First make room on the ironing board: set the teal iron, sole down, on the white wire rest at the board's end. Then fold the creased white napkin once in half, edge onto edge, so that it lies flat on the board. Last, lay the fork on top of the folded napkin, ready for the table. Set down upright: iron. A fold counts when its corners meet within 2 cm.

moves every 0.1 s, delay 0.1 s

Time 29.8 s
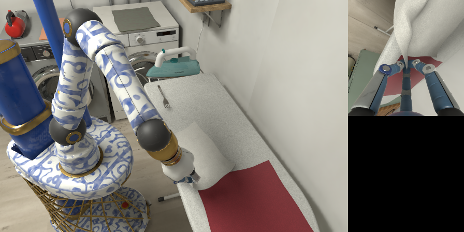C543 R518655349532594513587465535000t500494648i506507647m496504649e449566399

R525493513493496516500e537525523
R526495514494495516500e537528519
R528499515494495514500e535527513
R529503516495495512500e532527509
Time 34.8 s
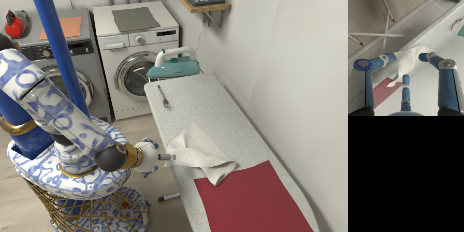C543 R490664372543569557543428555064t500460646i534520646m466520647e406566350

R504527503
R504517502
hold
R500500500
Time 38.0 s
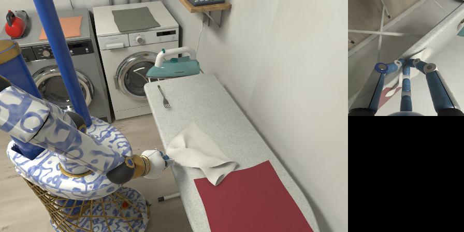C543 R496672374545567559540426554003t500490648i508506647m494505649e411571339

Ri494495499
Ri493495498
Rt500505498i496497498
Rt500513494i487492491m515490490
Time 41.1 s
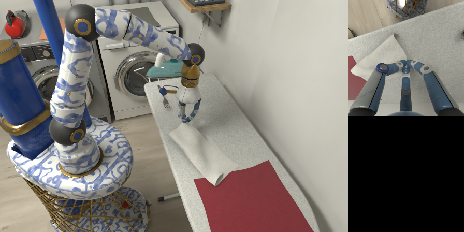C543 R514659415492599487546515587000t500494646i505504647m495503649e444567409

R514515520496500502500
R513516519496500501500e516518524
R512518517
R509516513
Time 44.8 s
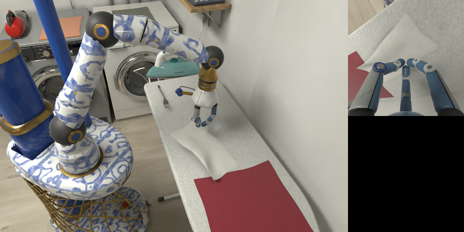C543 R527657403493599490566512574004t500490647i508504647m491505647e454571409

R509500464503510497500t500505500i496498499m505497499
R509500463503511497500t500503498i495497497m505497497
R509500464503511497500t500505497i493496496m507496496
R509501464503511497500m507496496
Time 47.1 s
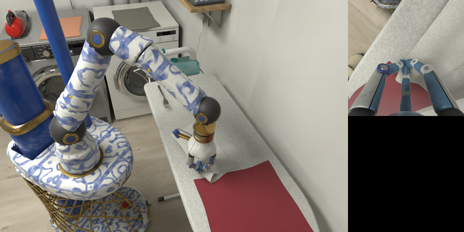C543 R524668368500600500586500551000t500493647i506503648m494503648e457570397

R505478498
R515484497
R524492495t500507496i490494494m510494494
R529497494t500504497i494496496m506496496
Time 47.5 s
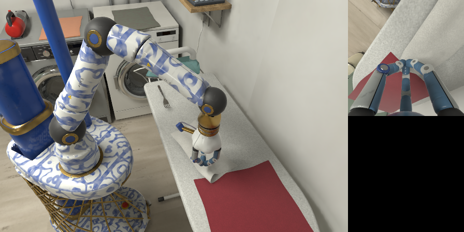C543 R530661366500600500586500551000t500493647i506503648m494503648e459571396

R528499494e524516501
R518505493
R507513492t500505498
R495518489i494497497m506497497
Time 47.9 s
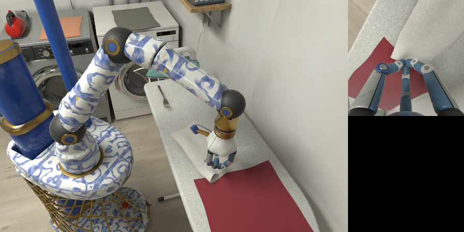C543 R537663364499600500586500551000t500492647i506503647m494503647e467577396

R487520489
R485516490t500504498
R487511492t500507496i490494494m510494494
R492506496t500510494i487492491m513492491
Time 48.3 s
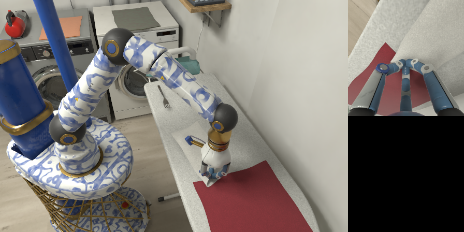C543 R532670359500600500586500551000t500492647i506503648m494503648e466576394

Rt500510495
Ri487493492
Rt500510495i486493492m514493492
R500498499t500510495i487493492m513493492
R500492499t500503497i494497495m506497495
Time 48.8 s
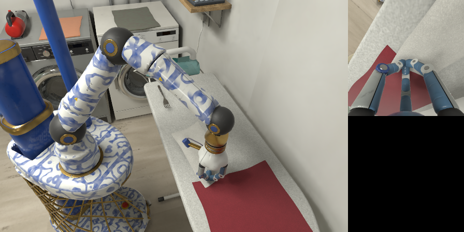C543 R532671359500600500586500551000t500493647i506503647m494503647e466575394

R500483501t500490500i507505499m493505499
R498472505t500482500i517510500m484510500
R496466510t500483500i517510500m483510500
R491473523500501500500t500489500e479488509
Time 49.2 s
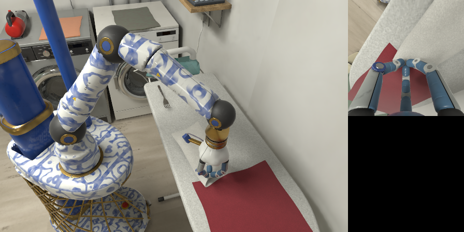C543 R531662360500600500586500552020t500480647i515509646m485509646e461572394

R486486537500502500500m494503500e475488514
R483495547500503500500
R481498550500503500500
R481499550501503501500
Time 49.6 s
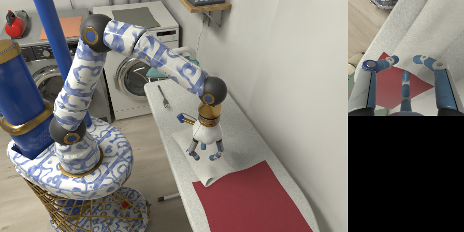C543 R525656376501600500587499549038t500473646i524513646m477513646e449566399

R480499550501503501500
R480499550500503501500
R481499550500503500500
R481500551501503500500
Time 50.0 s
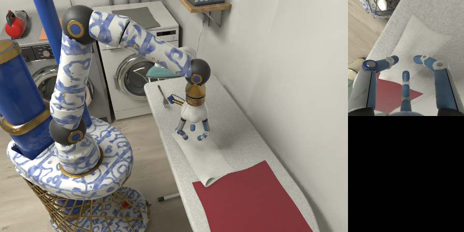C543 R516656397500600499589500545038t500473646i524514646m477513646e439563401

R481500551501503500500
R481499550501503501500e488499508
R481499551501503501500e489500510
R481499550501503500500
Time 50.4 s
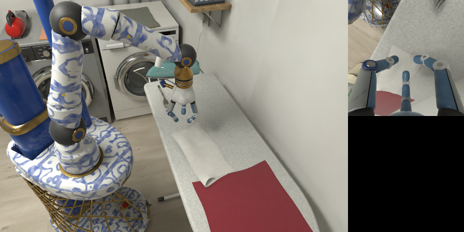C543 R508656419500600499591500540038t500473646i524514646m477513646e434562403

R481499550501503500500
R481499551501503500500
R480500551500503500500
R481499550500503500500
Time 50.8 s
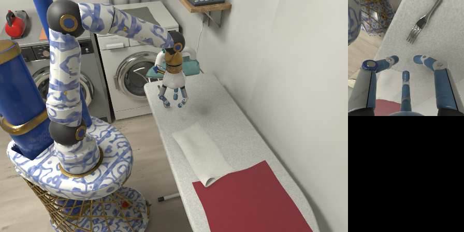C543 R500656440501600499593500536038t500473646i524514646m477513646e431563408

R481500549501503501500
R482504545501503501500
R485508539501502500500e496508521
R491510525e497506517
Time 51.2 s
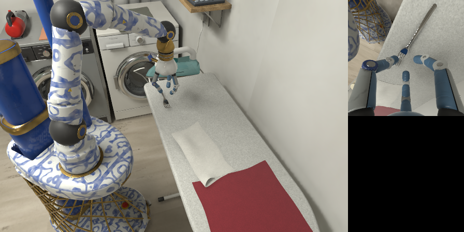C543 R491657460500600499595500532038t500473646i524514646m477513646e429566417

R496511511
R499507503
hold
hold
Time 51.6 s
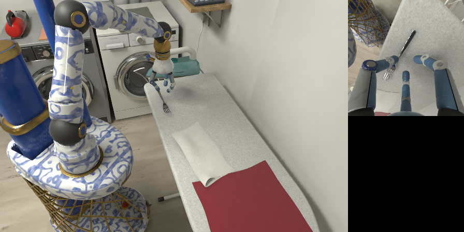C543 R490660465500600499595500532038t500473646i524514646m477513646e429567420

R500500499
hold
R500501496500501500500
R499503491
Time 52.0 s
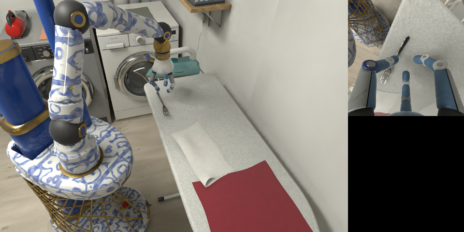C543 R490660465500600500595500532038t500473646i524514646m477513646e429567420

R499505484
R499506480
R500507479
R499508480
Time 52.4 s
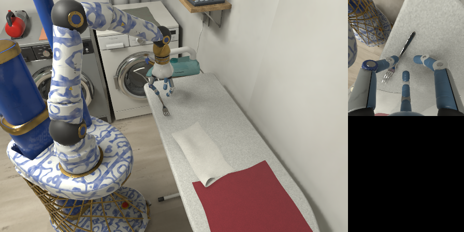C543 R489663458500600500595500531038t500473646i524514646m477513646e429565415

R499512485
R500515491
R500515496
R500511499
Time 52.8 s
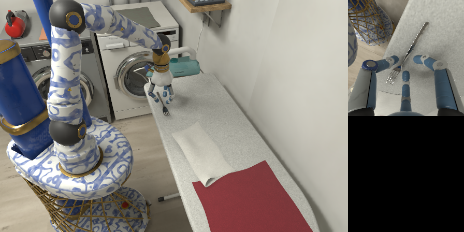C543 R489668453500600500595500531038t500473646i524514646m477513646e430565415

R499506500
R500502500501500500500
R500500500
hold
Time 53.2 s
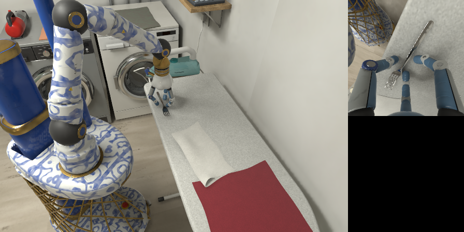C543 R489670453500600500595500531038t500473646i524514646m477513646e430565415

hold
R500502500
R500504500
R500506500
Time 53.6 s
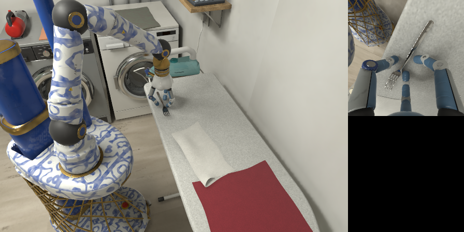C543 R489671453500600500595500531038t500473646i524514646m477513646e430566416

R500506500
R500500500
Ri500500501
Rt500499501
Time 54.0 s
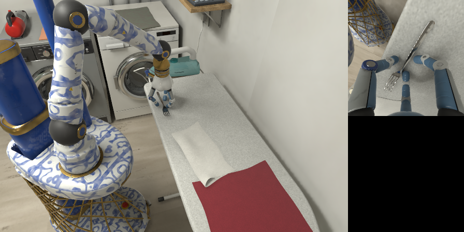C543 R489672453500600500595500531039t500473646i524514646m476514646e431566416

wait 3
Rt500502500i498499500m501500500
Rt500505500i495497500m504498500
hold
Rt500505500i495497500m504498500
Rt500505500i495497500m504498500
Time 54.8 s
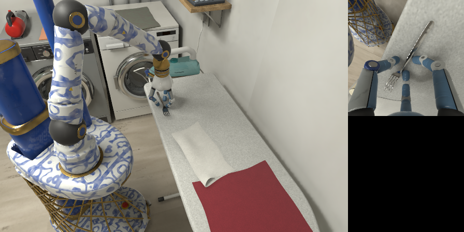C543 R489672453500600501595500531031t500477647i520511647m479512646e431566416

Rt500505500i495497500m504498500
Rt500505500i495497500m504497500
Rt500505500i495497500m504497500
Rt500505500i495497500m504497500
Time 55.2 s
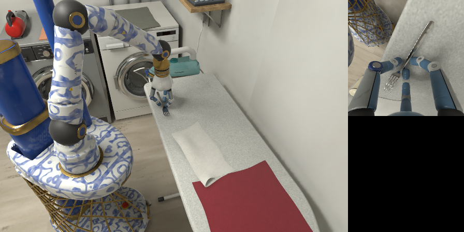C543 R489672453500600501595500531019t500483647i515508647m484509647e431566416

Rt500505500i495497500m504498500
Rt500501500i495497500m504498500
Ri494496499m504498500
Ri494496499m505497500
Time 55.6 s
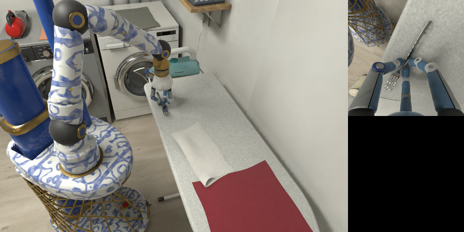C543 R489671453500600501595500531011t500486647i511507648m488507647e431566416

Ri494496499m505497500
R500501499i495496499m503498500
Rt500506498i495497497m503498498
Rt500510496i492495494m506496495
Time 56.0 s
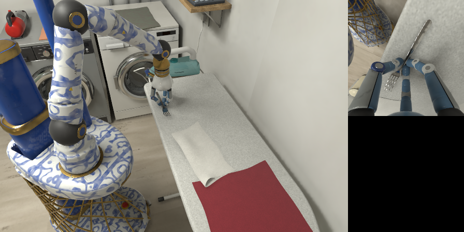C543 R489671453500600501595500531007t500484648i507505648m492505647e431566416

Rt500512494i490493492m509494493
Ri491492493
Rt500510495i492492494
Rm507493495
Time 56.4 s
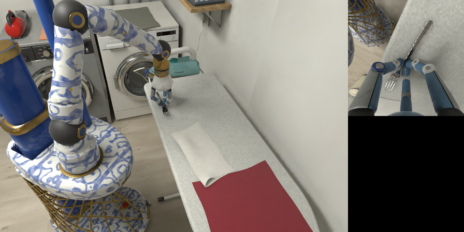C543 R489672453500600501595500531004t500486647i505505646m493505646e431566416

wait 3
R500494500i493491494
R500485500
R500472499
R501464498
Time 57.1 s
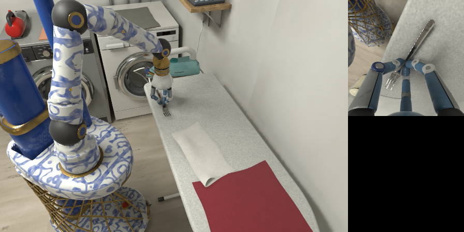C543 R489667453500600501595500531004t500486647i505504646m493504646e429564413

R505466493
R510475486
R518486476499499500500i494491495
R523495467499498500500
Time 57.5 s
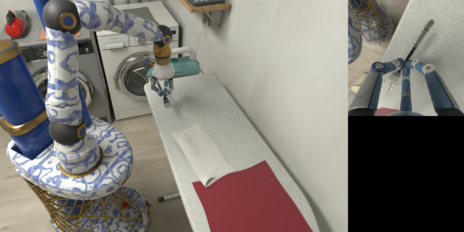C543 R492655449500600501595500531004t500486647i505504646m493504646e429562407

R526499464499498500500
R525499463500498500500
R526500463500498500500t500511495m506493496
R526500462499498500500e512503503
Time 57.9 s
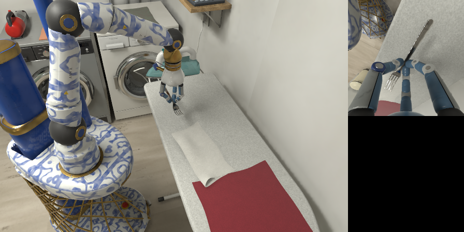C543 R503654434500600501594500534004t500486647i506504646m493504646e433562405

R526500463499498500500e513504505
R525499464499498500500
R526500463499498500500i495491495
R526500463499498499500
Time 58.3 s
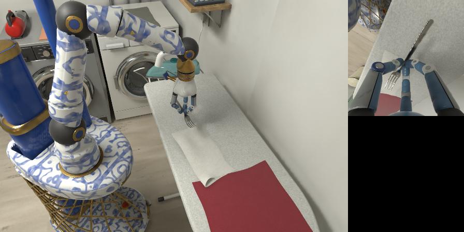C543 R514654418499600500593500537004t500486647i506504646m493504646e440565406

R525500463500498499500
R525500464500498500500
R525501465499498500500
R523503468499498499500
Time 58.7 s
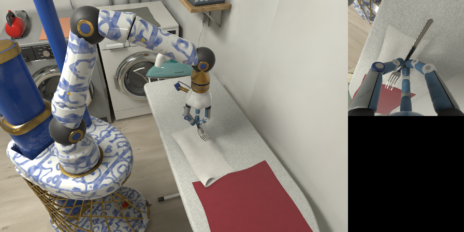C543 R525654403499600500592501540004t500486647i506504646m493504646e450568405

R517512476t500510495i490494494m509495494e518510501
R510521484e516510504
R505523493
R501518498
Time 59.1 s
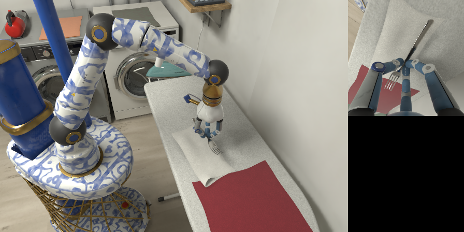C543 R532661394500600500591500541004t500486647i505505646m493505645e456572406

R500509500
R500502500500499500500
hold
R499500500500500500500
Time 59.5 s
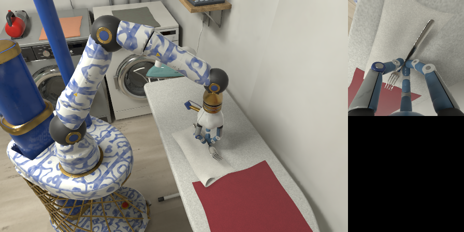C543 R532664393500600500591500542004t500486647i505505646m493505645e457572406

hold
R500502500i491492494
R500505500
R500510500
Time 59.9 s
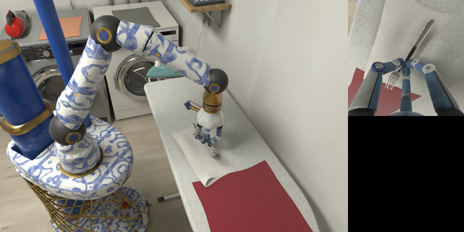C543 R532665394500600500591500541004t500486647i505505646m493505645e458573407

R500512500
R500511500
R500508500
hold
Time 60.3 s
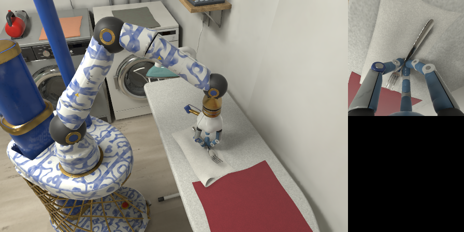C543 R532670394500600500591500541004t500486647i505505646m493505645e459574407

R500501500
hold
hold
Rt500507497i493493495m506496496
Rt500502499i498498499m502499499
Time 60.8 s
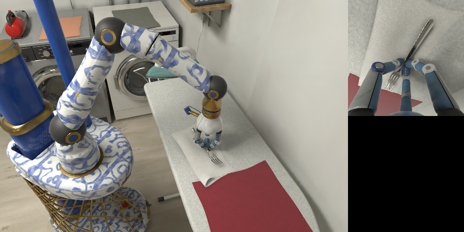C543 R532670394500600500591500541004t500486647i505505646m493505645e459574407

Rt500499500i501500500m499500500
Rt500499500i501501500m499501500
Rt500499500i502501500m499501500
Rt500498500m498501500
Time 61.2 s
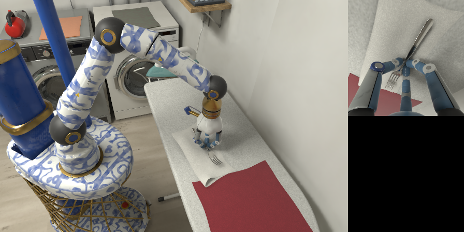C543 R532670394500600500591500541008t500484647i507506646m492506646e459574407

Rt500495499i507503500m494503500
Rt500492499i511506500m490505500
Rt500495499i510505500
Rt500498500m494503501
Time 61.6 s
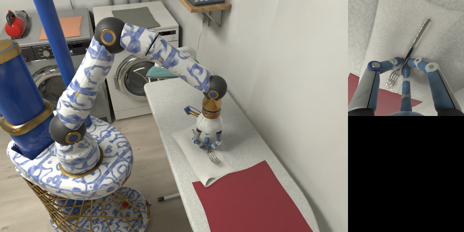C543 R532670394500600500591500541022t500478647i514509646m485509646e459574407

Ri504501500
hold
Rm499500500
Rm499500500
hold
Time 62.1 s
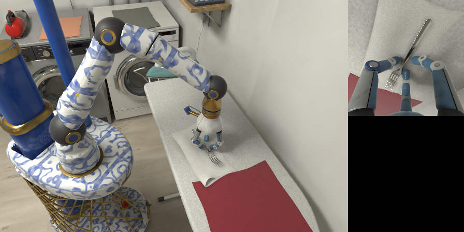C543 R532670394500600500591500541030t500477647i520511646m481511646e459574407

R500499500
R500493500
R500484500
R500472499
R499464497
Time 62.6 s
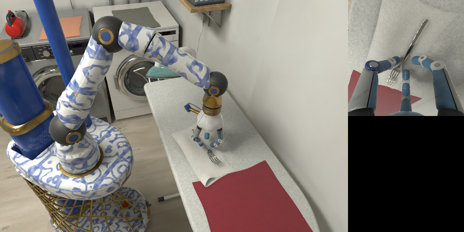C543 R532664394500600500591500542030t500477647i520511646m481511646e457572406

R500460492
R500462487
R501464482e496496493
R501465479e498498494
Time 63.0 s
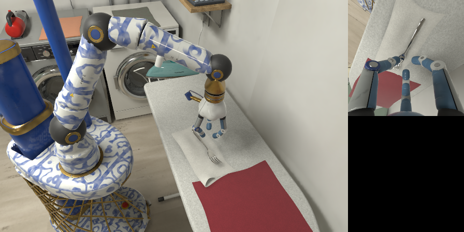C543 R532648389500600500591500542030t500477647i520511646m481511646e453569402

R501473483
R501482488
R500492494
hold
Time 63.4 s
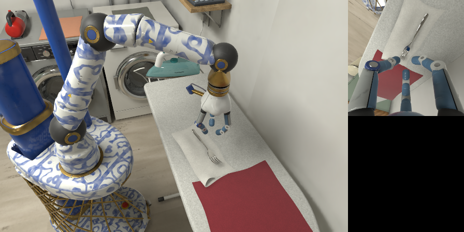C543 R533639383500600500591500542030t500477647i520511646m481511646e453569400

R500500499
hold
hold
hold
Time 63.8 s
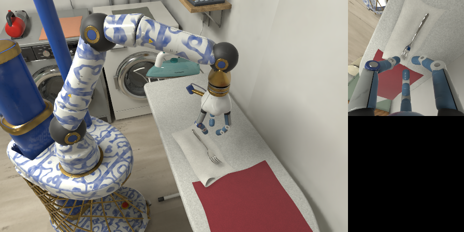C543 R533639383500600500591500542030t500477647i520511646m481511646e453569400

hold
hold
hold
